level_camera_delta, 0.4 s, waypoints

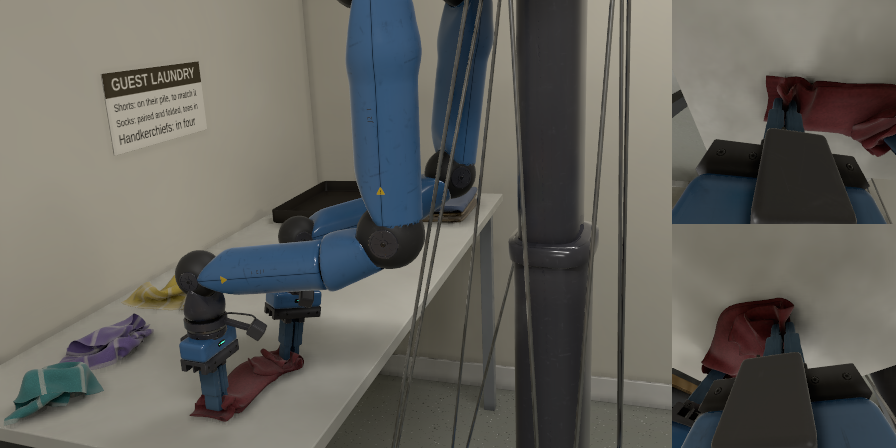R -134 581 1228, -17 98 -10, 87 19 45, 7. L -244 579 1059, 0 100 0, 43 0 90, 7. Base. Camera 601, -2 27 96, 100 8 0

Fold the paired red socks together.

R500503499501500500499 L500498500500500500523 B500500500
